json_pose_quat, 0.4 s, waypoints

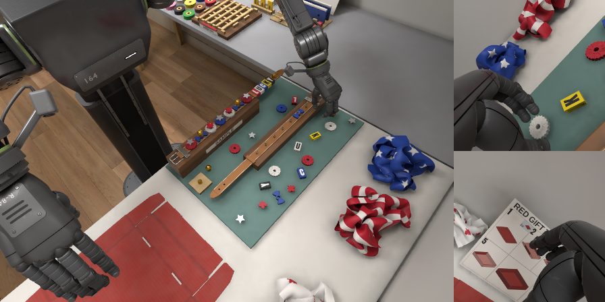R 572 -220 401, 0 0 -100, 100 0 0, 81, tips 13 -10 103, 18 89 104, 3 89 105, -11 90 102, -24 88 86. L 509 409 79, -1 0 -100, -100 9 1, 27, tips 12 -19 104, 20 -59 105, 5 -59 105, -9 -34 55, -18 -33 49. Base. Camera 772 -135 723, -46 31 -83, 67 74 -9
{"right": {"position": [0.572, -0.220, 0.401], "rotation": [0.000, -0.707, -0.707, 0.001], "gripper": 0.081, "thumb": [0.013, -0.010, 0.103], "index": [0.018, 0.089, 0.104], "middle": [0.003, 0.089, 0.105], "ring": [-0.011, 0.090, 0.102], "little": [-0.024, 0.088, 0.086]}, "left": {"position": [0.509, 0.409, 0.079], "rotation": [0.004, 0.676, -0.737, -0.002], "gripper": 0.027, "thumb": [0.012, -0.019, 0.104], "index": [0.020, -0.059, 0.105], "middle": [0.005, -0.059, 0.105], "ring": [-0.009, -0.034, 0.055], "little": [-0.018, -0.033, 0.049]}, "base": [0.000, 0.000, 0.000]}

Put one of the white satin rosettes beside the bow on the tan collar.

{"left": {"position": [0.547, 0.428, 0.066], "rotation": [-0.001, 0.662, -0.750, 0.000], "gripper": 0.028, "thumb": [0.013, -0.019, 0.104], "ring": [-0.009, -0.034, 0.056], "little": [-0.018, -0.034, 0.049]}}
